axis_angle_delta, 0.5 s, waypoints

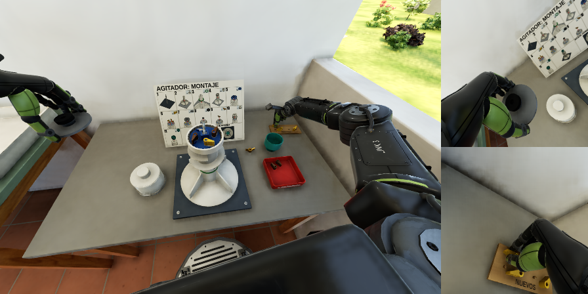R 643 -487 19, 0 0 -100, 93 -36 0, 0, tips 15 36 125, 16 56 127, 6 43 74, -10 40 66, -21 40 59. L 435 257 360, 0 0 -100, -98 17 0, 80, tips 15 -3 125, 21 -99 126, 4 -97 126, -12 -94 121, -28 -95 107. Camera 97 -20 582, 62 -16 -77, -25 -97 0

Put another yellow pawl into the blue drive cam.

right position: -0.5 0.6 3.0; gripper: 0.1; thumb: 0.0 0.3 -0.2; index: 0.0 -0.4 -0.2; middle: 0.0 0.0 -0.3; ring: 0.0 0.1 -0.2; little: 0.0 0.0 -0.2
left position: 0.0 0.0 0.0; rotation: -0.99 0.06 -0.11 0.1; gripper: 6.5; thumb: 0.0 -2.1 -0.1; index: -0.1 0.7 0.2; middle: 0.0 1.1 0.0; ring: 0.0 0.0 0.0; little: 0.0 -0.1 0.0
